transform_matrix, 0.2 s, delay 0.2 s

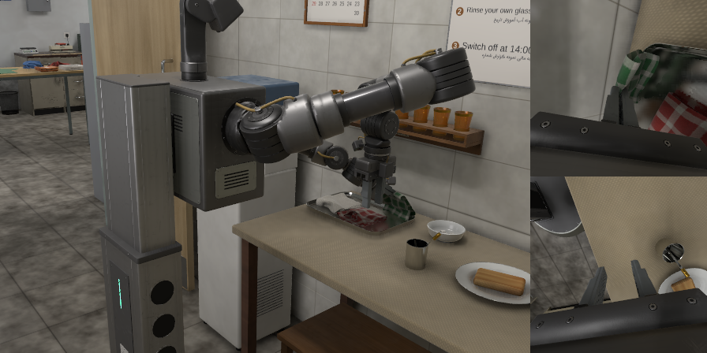R 414 -284 211, 0 0 -100, 100 -1 0, 40. L 785 -75 97, 86 -4 -51, -51 3 -86, 2. Base. Camera -636 -1086 689, 61 73 -31, 77 -64 2
right matrix: 0.013 1.000 -0.003 0.414 1.000 -0.013 0.002 -0.284 0.002 -0.003 -1.000 0.211; gripper: 0.040
left matrix: -0.049 -0.507 0.861 0.785 -0.999 0.029 -0.040 -0.075 -0.005 -0.861 -0.508 0.097; gripper: 0.002
base: 0.000 0.000 0.000

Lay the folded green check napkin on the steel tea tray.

right matrix: 0.013 1.000 -0.003 0.414 1.000 -0.013 0.002 -0.284 0.002 -0.003 -1.000 0.212
left matrix: -0.049 -0.555 0.830 0.769 -0.999 0.030 -0.039 -0.075 -0.003 -0.831 -0.556 0.086; gripper: 0.000
